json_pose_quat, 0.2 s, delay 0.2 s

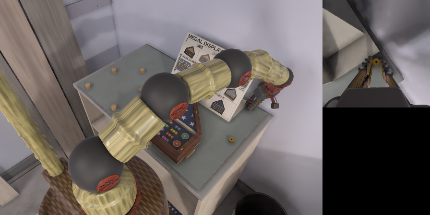R 849 -116 38, 18 27 -95, 83 -56 0, 24. Base. Camera -62 -291 909, 51 44 -74, 65 -76 0
{"arm": {"position": [0.849, -0.116, 0.038], "rotation": [0.076, -0.872, -0.461, -0.145], "gripper": 0.024}, "base": [0.000, 0.000, 0.000]}

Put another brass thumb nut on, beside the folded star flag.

{"arm": {"position": [0.849, -0.118, 0.042], "rotation": [0.074, -0.871, -0.463, -0.146], "gripper": 0.019}}
